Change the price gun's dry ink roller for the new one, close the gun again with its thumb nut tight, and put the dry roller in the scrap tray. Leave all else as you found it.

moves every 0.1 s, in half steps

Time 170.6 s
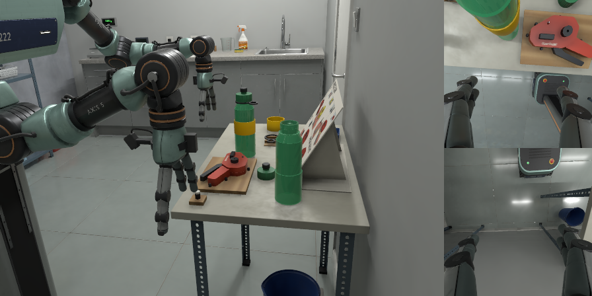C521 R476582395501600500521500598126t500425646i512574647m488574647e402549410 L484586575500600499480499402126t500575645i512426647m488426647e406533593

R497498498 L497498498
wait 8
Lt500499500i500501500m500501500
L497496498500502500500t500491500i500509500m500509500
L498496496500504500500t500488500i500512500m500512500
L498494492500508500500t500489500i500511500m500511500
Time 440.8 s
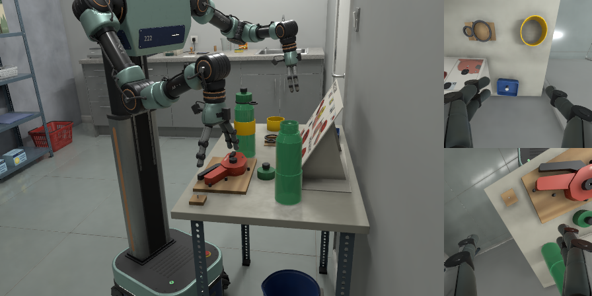C521 R493595486500600499562500579126t500425646i512574647m488574647e434561532 L576580639516599496526500597092t500555646i512446646m488446647e520528707

hold
hold
hold
hold
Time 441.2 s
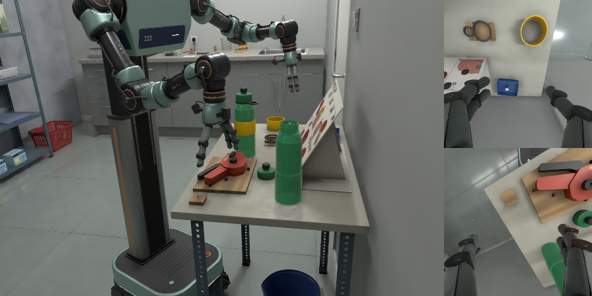C521 R493595486500600499562500579126t500425646i512574647m488574647e434561532 L576580640516599496526500596092t500555646i512446646m488446647e520528707

hold
hold
hold
hold
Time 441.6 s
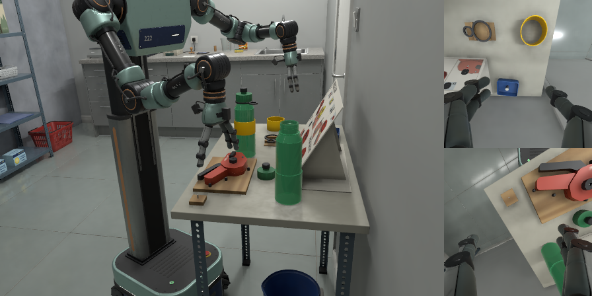C521 R493595486500600499562500579126t500425646i512574647m488574647e434561532 L576580640516599496526500596092t500555646i512446646m488446647e520528707

done
